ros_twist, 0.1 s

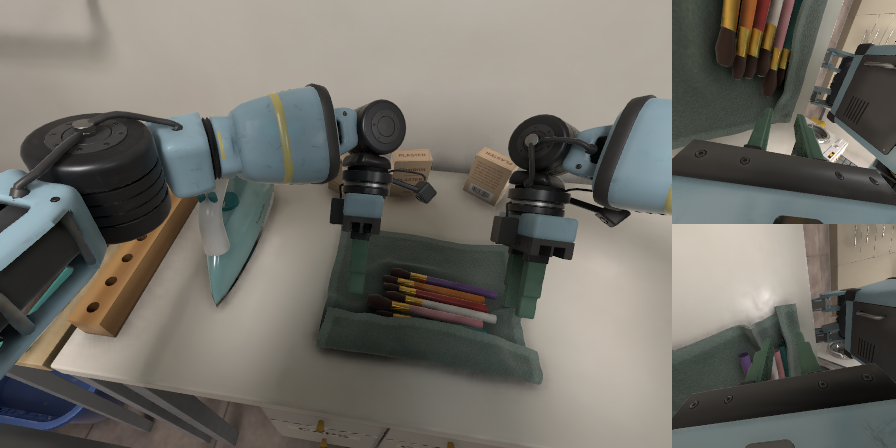R 446 -200 879, -69 2 -72, -72 -1 69, 30. L 449 19 881, -69 -2 -72, -72 0 69, 31. Base. Head 9 49. Camera 202 12 1279, 65 10 -75, 15 -99 0

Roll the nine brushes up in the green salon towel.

right_twist: {linear: {x: -0.003, y: 0.023, z: 0.016}, angular: {x: 0.23, y: -0.52, z: -0.14}}
right_gripper: {position: 0.030}
left_twist: {linear: {x: -0.005, y: -0.040, z: 0.015}, angular: {x: -0.20, y: -0.61, z: 0.10}}
left_gripper: {position: 0.031}
cmd_vel: {linear: {x: 0.000, y: 0.000}, angular: {z: 0.00}}
head: {pan: 0.00, tilt: 0.00}
